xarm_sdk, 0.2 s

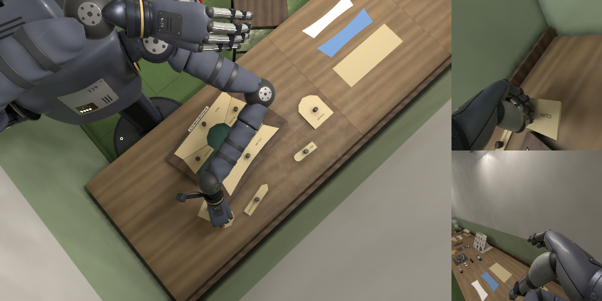R 210 352 699, -25 73 -64, 79 54 30, 96, tips 15 -12 123, 21 106 124, 4 106 125, -13 107 122, -28 104 102. L 558 166 92, 0 0 -100, -99 16 0, 10, tips 15 -34 124, 21 -60 126, 3 -59 126, -13 -54 121, -28 -56 109. Camera 524 212 1181, -15 8 -99, 43 91 1
right.set_servo_cartesian([210.2, 351.8, 699.4, 154.5, -45.0, 142.9])
right.set_gripper_position(850)
right.move_thumb(15.0, -12.0, 123.1)
right.move_index(21.1, 105.7, 124.2)
right.move_middle(4.0, 106.2, 125.3)
right.move_ring(-12.5, 106.7, 121.6)
right.move_little(-28.1, 104.4, 102.2)
left.set_servo_cartesian([558.2, 165.6, 92.0, -179.9, 0.0, -99.3])
left.set_gripper_position(91)
left.move_thumb(15.1, -34.2, 123.5)
left.move_index(20.8, -59.8, 125.8)
left.move_middle(3.3, -59.0, 125.6)
left.move_ring(-12.5, -53.6, 121.4)
left.move_little(-27.8, -55.9, 109.1)

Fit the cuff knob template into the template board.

right.set_servo_cartesian([210.1, 351.8, 699.4, 154.5, -45.0, 142.8])
right.move_thumb(14.9, -11.9, 123.1)
left.set_servo_cartesian([545.3, 170.8, 92.8, -179.9, 0.0, -107.3])
left.set_gripper_position(0)
left.move_thumb(17.2, -50.2, 117.7)
left.move_index(20.4, -48.8, 122.3)
left.move_middle(3.9, -53.3, 123.3)
left.move_ring(-12.5, -54.4, 121.4)
left.move_little(-27.8, -55.8, 109.1)
